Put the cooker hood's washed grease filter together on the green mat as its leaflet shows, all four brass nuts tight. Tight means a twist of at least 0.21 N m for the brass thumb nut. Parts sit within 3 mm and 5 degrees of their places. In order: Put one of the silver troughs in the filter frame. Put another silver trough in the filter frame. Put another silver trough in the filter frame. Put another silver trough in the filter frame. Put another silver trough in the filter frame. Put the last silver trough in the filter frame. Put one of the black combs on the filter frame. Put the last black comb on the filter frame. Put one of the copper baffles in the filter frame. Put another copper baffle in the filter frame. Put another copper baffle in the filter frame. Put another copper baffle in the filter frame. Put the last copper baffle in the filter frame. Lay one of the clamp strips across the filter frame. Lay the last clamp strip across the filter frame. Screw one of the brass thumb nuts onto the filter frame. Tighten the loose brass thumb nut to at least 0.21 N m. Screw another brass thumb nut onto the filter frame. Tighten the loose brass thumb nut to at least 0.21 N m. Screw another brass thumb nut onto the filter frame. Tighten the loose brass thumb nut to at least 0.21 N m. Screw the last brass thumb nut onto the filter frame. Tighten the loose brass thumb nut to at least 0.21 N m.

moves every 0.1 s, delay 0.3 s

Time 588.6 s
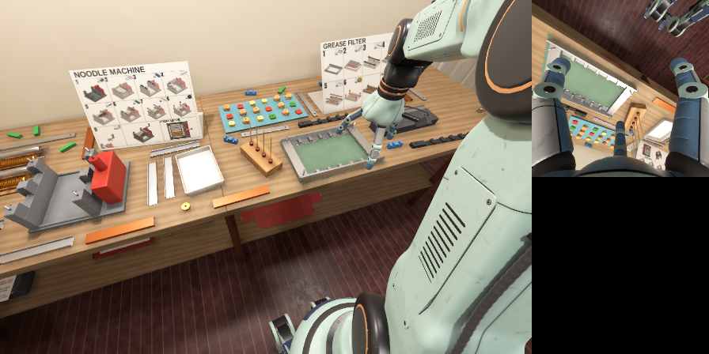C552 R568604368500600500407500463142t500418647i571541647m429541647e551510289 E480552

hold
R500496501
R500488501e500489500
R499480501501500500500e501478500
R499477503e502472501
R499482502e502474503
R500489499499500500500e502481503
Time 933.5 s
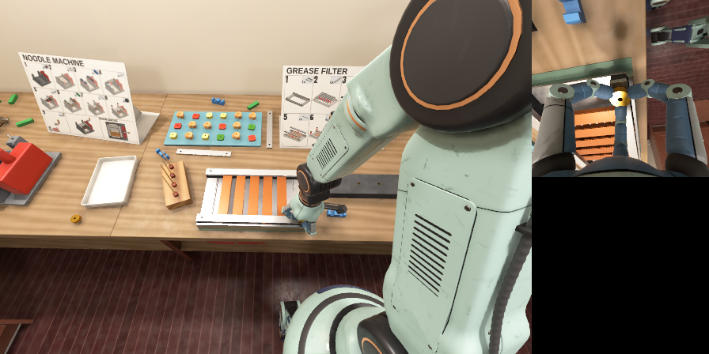C557 R528662320499600500428500430020t500481631i516509631m485509631e540517293 E500557

R500499499500556500500
R500499499500556500500t500509495i487492491m512492492
R500499499500554500500
R500499499500555500500
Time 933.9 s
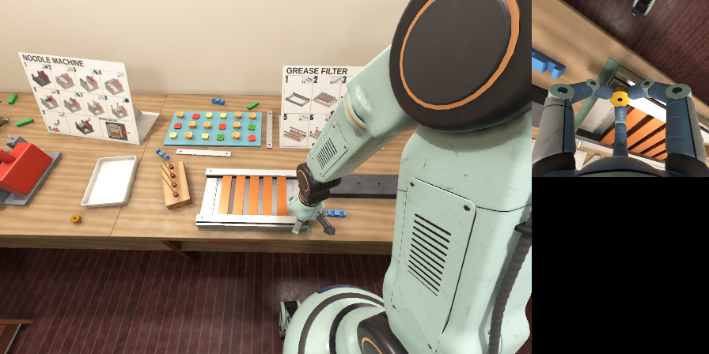C557 R528662320500600500400500494020t500481631i516509631m485509631e540517293 E500557

R500499499500555500500i488492491m512493491
R499499499500555500500t500509495i489492492
R499499499500554500500m511493492
R499499499500556500500t500508495
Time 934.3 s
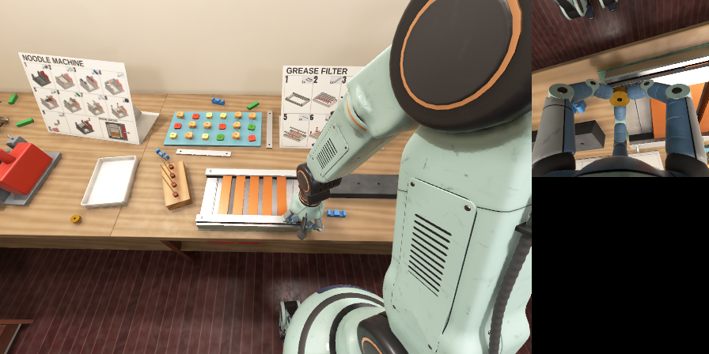C557 R528662320500600500437499577021t500481631i516509631m485508631e540517293 E500557

R499499499500556500500
R499499499500555500500
R498499499500555500500
R498499499500555500500
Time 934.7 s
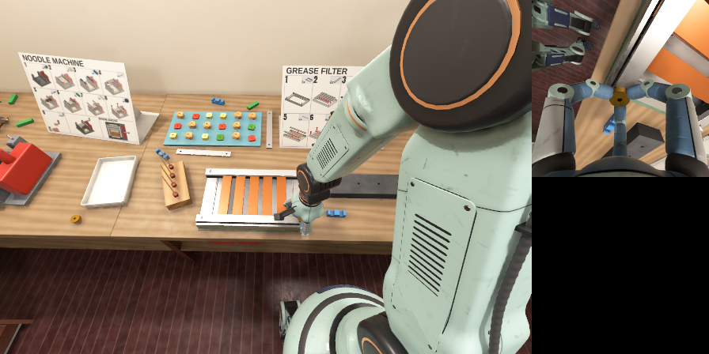C557 R528662320500600500513500599021t500481631i516509631m484509631e540517293 E500557

R498499499500556500500
R498499500500555500500
R498499500500554500500
R498499500500555499500
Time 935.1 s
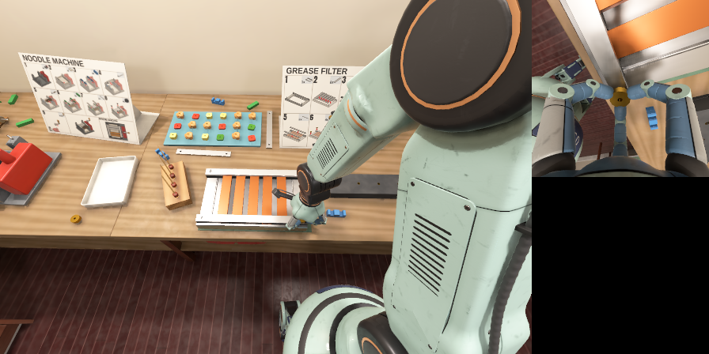C557 R528662320500600500582500557021t500481631i516510632m484509631e540517293 E500557

R498499500500554499500
R498499501500555500500
R499499501500555500500
R499499501500543500500
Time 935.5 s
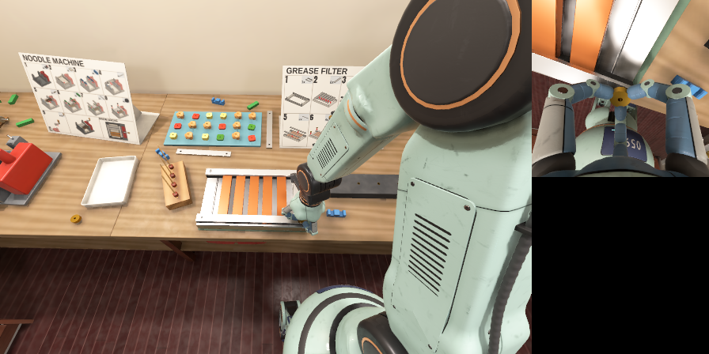C557 R528662320500600500598500478021t500481631i516510632m485509631e540517293 E500557

R499499501500521499500
hold
Ri489491492
hold
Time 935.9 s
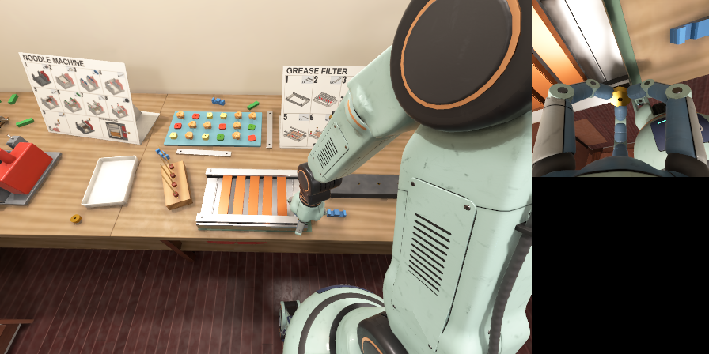C557 R528662320499600500562500421021t500481631i516509632m485509631e540517293 E500557

R499499501501497500500t500504498i494495496m505496496
R499499501501494500500t500501500i499500500m501500500
R499499501500481500500t500498500i501501500m498501500
R499499501500462500500t500496500i503501500m497502500
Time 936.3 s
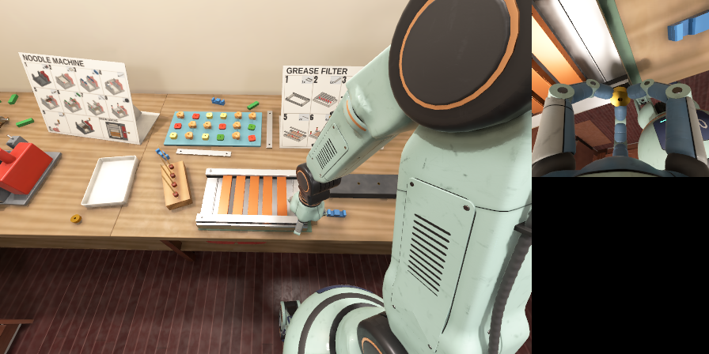C557 R528662320500600500561500421021t500481631i516509632m485509631e540517293 E500557

R500499501500449501500t500493500i505502499m494503499
R500500500500446500500i506502499m494503500
R500500500500445500500t500497501i504502500m496502501
R500500500500445500500i502501501
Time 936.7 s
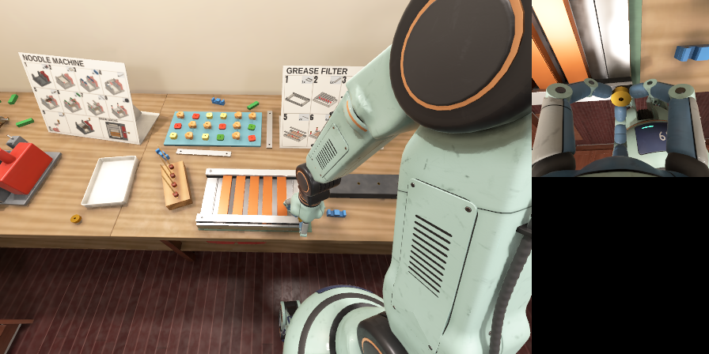C557 R528661320500600500587500450028t500478632i519512633m482511632e540517293 E500557

R500500500500446500500i500500501
R500500500500446500500
R500500500500446500500
R500500500500446500500
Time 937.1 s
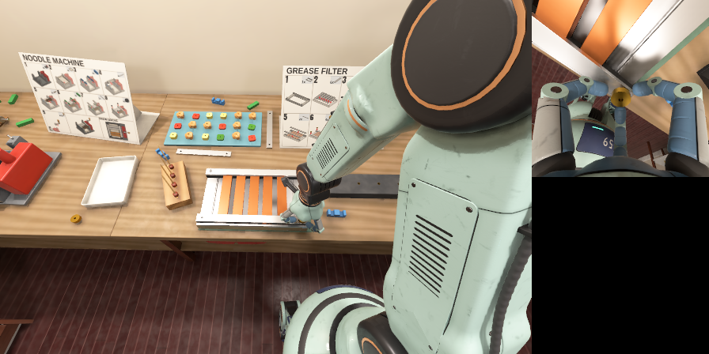C557 R528661320500600500595500530037t500473633i524514632m477513632e540517293 E500557

R500500500500446500500
R500500500500446500500
R500500500500446500500
R500500500500445500500
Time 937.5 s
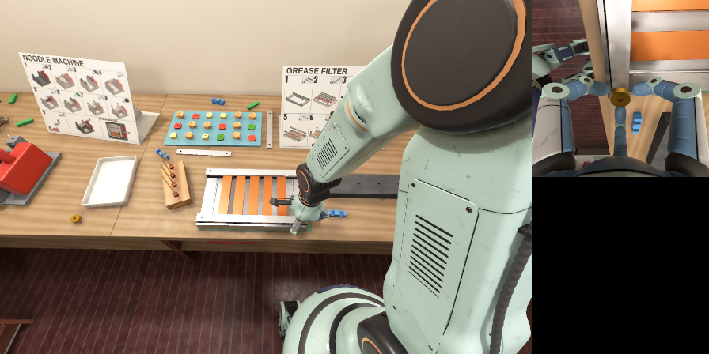C557 R528661320500600501543500590037t500473633i523513633m477513632e540517293 E500557

R500500500500446500500
R500500500500445500500
R500500500500446500500
R500500500500446500500
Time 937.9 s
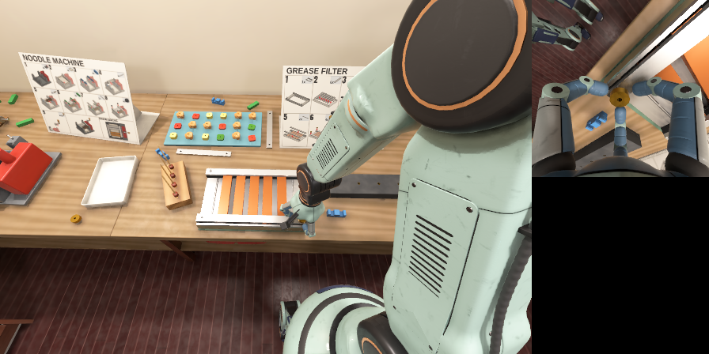C557 R528661320499600501463499593037t500473633i523513633m477513632e540517293 E500557

R500500500500446500500
R500500500500446499500
R500500500500445499500
R500500500500446500500
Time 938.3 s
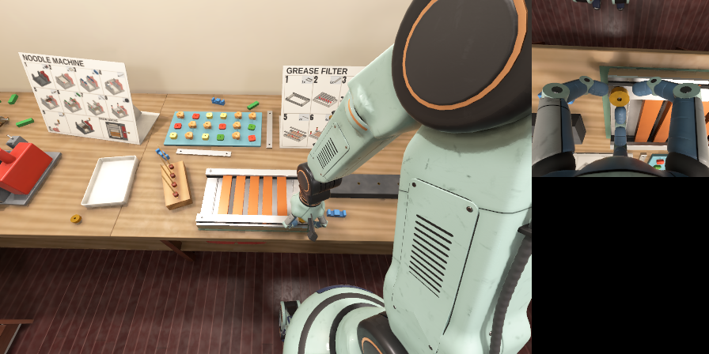C557 R528661320499600500411499546037t500473633i523513633m477513632e540517293 E500557

R500500500500445500500
R500500500500445500500
R500500500500445500500
R500500500500445500500
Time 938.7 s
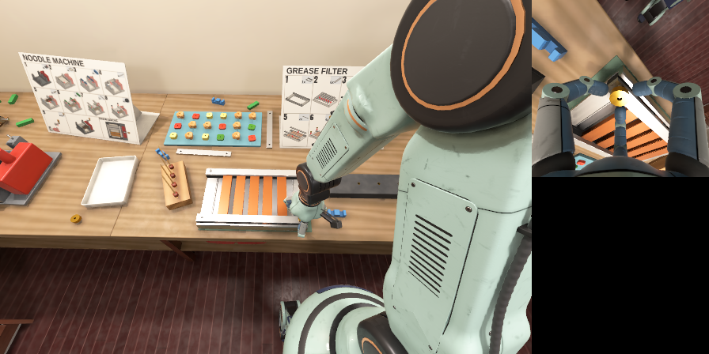C557 R528661320500600500410500457037t500473633i523513633m477513632e540517293 E500557

R500500500500447500500
R500500500500446500500
R500500500500458500500
R500500500500479500500
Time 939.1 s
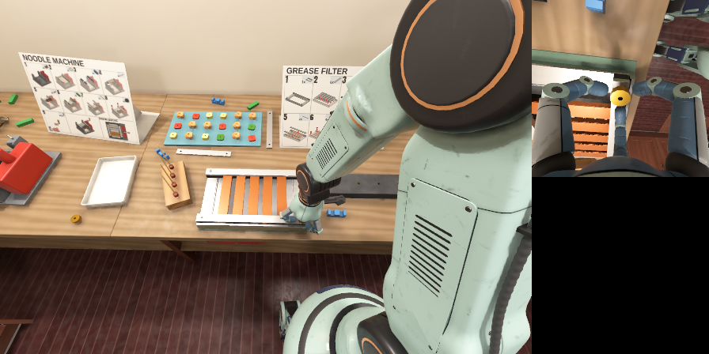C557 R528661320500600500470500404037t500473633i523513633m477513632e540517293 E500557

hold
hold
Rt500505500i495497500m504498500
hold
